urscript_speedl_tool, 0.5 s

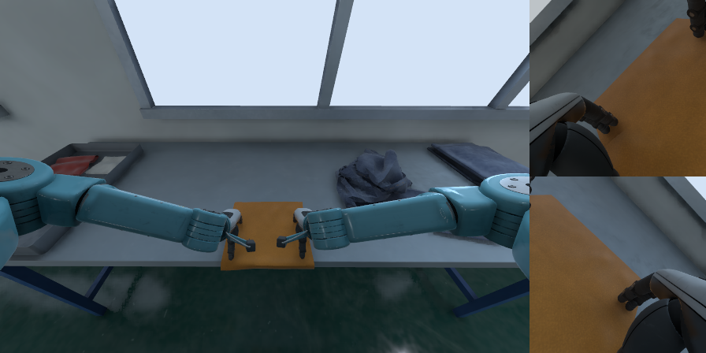R 106 485 297, 0 100 -1, 2 1 100, 96, tips 15 -12 123, 21 106 124, 4 106 125. L -90 485 293, 1 100 -1, -6 -1 -100, 96, tips 15 12 123, 21 -106 124, 4 -106 125. Base. Head 0 40. Camera 501, 0 64 77, 100 0 0

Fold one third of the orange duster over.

speedl(in_tool([0.003, -0.032, -0.060, -0.39, 0.22, -0.30]), a=5) # right
rq_move(15) # right
set_thumb([0.000, 0.013, 0.004]) # right
set_index([0.000, -0.011, 0.003]) # right
set_middle([0.000, -0.006, 0.000]) # right
speedl(in_tool([0.000, 0.031, -0.061, 0.40, 0.21, 0.20]), a=5) # left
rq_move(20) # left
set_thumb([0.001, -0.015, 0.003]) # left
set_index([0.000, 0.011, 0.002]) # left
set_middle([0.001, 0.004, 0.001]) # left
set_base([0.000, 0.000, 0.000])
set_head([0.00, 0.00])
